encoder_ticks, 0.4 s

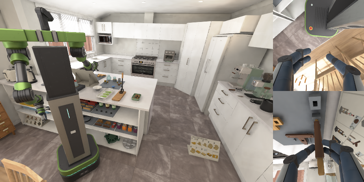R joints 30 46 45 18 -41 -154, 784 -510 1058, 46 38 -80, -64 77 0, 15, tips 0 -15 145, 12 17 146, -12 16 147. L joints -4 -51 116 3 -105 4, 37 219 834, 0 0 -100, -100 0 0, 40, tips 0 29 145, 12 -28 146, -12 -28 146. Torso joints 761. Base. Camera -1274 -5 1675, 73 -53 -44, -57 -82 4
2388,2569,2562,2252,1581,300,15,0,-15,145,12,17,146,-12,16,147,2003,1470,3364,2078,855,2093,40,0,29,145,12,-28,146,-12,-28,146,761,0,0,2048

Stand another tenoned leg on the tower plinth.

2388,2567,2622,2235,1526,324,0,0,-3,140,12,6,143,-12,6,143,2002,1470,3364,2078,855,2093,40,0,29,145,12,-27,147,-12,-27,147,761,0,0,2048
